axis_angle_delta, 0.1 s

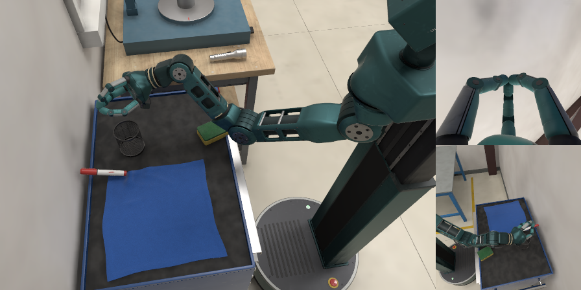R 728 -184 243, 85 53 -3, -44 74 51, 1, tips 0 -9 150, 8 5 149, -7 4 149. Camera 508 458 927, -9 -56 -82, -99 15 0

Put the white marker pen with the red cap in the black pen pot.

position: 0.4 1.4 0.2; rotation: -0.07 -0.09 0.99 0.8; gripper: 0.3; thumb: 0.0 0.0 0.3; index: 0.1 0.1 0.3; middle: -0.2 0.1 0.4
